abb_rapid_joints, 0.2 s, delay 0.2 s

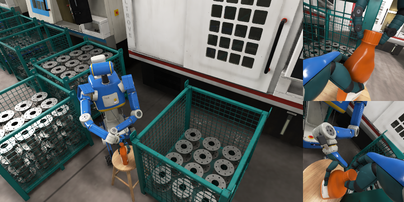R joints 80 30 -67 47 121 -89 -91, 628 -55 695, 0 0 -100, -53 85 0, 31, tips 15 21 124, 24 67 125, 7 66 125. L joints 37 5 -57 83 -29 -88 150, 623 -55 572, 75 -33 -57, -41 -91 0, 56, tips 15 -12 124, 21 -83 125, 4 -82 125. Torso joints 332. Base. Camera 1862 -199 2148, -73 27 -63, 39 92 -6
T_ROB_R: MoveAbsJ [80.1,30.4,-67.3,47.2,120.6,-89.4,-91.3], vmax, fine, tool0;
T_ROB_R: g_MoveTo 30.6;
T_ROB_R: Set_thumb [15.0,20.9,124.3];
T_ROB_R: Set_index [24.2,66.8,125.3];
T_ROB_R: Set_middle [6.5,66.2,125.1];
T_ROB_L: MoveAbsJ [37.1,5.1,-57.0,83.0,-28.8,-88.2,149.9], vmax, fine, tool0;
T_ROB_L: g_MoveTo 55.7;
T_ROB_L: Set_thumb [15.2,-12.0,124.4];
T_ROB_L: Set_index [21.2,-83.1,125.3];
T_ROB_L: Set_middle [3.8,-82.2,125.2];
Set_torso [332.2];
Set_base [0.0,0.0,0.0];

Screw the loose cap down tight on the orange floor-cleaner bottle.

T_ROB_R: MoveAbsJ [75.6,45.1,-69.5,74.5,112.6,-60.3,-47.6], vmax, fine, tool0;
T_ROB_R: g_MoveTo 15.9;
T_ROB_R: Set_thumb [17.8,52.4,114.2];
T_ROB_R: Set_index [21.2,48.1,119.2];
T_ROB_R: Set_middle [5.2,52.1,119.1];
T_ROB_L: MoveAbsJ [36.9,5.1,-57.1,82.6,-28.9,-87.8,150.2], vmax, fine, tool0;
T_ROB_L: g_MoveTo 40.7;
T_ROB_L: Set_thumb [17.3,-44.0,117.3];
T_ROB_L: Set_index [20.7,-60.7,122.0];
T_ROB_L: Set_middle [4.0,-68.8,122.2];
Set_torso [335.6];
Set_base [0.0,-0.1,0.0];
